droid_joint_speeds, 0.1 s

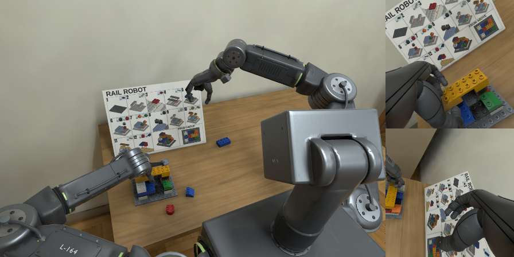R joints 118 31 -98 82 113 -64 1, 571 -59 336, 0 0 -100, 64 77 0, 41, tips 13 13 105, 20 66 105, 5 67 105, -8 34 55, -18 33 50. L joints 96 58 -103 125 56 -57 78, 493 148 119, -2 -21 -98, -100 8 0, 26, tips 13 -13 91, 13 -66 91, 5 -37 62, -8 -34 56, -18 -33 50. Torso joints 641. Base. Camera -57 245 789, 70 -32 -64, -38 -92 4

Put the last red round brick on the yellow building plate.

[0.00, 0.00, 0.00, 0.00, 0.00, 0.00, 0.00, 0.49, 0.000, 0.000, 0.000, 0.000, 0.000, 0.000, 0.000, 0.000, 0.000, 0.000, 0.000, 0.000, 0.000, 0.000, 0.000, 0.00, 0.00, 0.00, 0.00, 0.00, 0.00, 0.00, 0.63, 0.005, 0.036, 0.045, 0.005, -0.050, 0.055, -0.005, -0.020, 0.094, 0.000, 0.000, 0.000, 0.000, 0.000, 0.000, 0.000, 0.000, 0.000, 0.00]
